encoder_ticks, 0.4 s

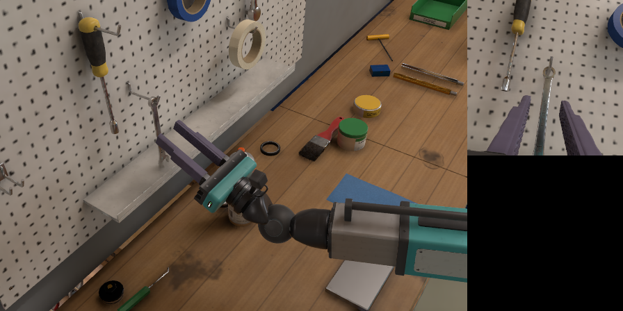R joints -20 84 97 34 35 143, 871 216 1240, 92 0 39, 0 -100 0, 42. Torso joints 678. Camera 290 807 1890, 45 -61 -65, -82 -58 -2
1815,3006,97,2433,2446,3676,42,678

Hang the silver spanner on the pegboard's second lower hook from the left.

1782,2957,28,2437,2505,3676,42,678
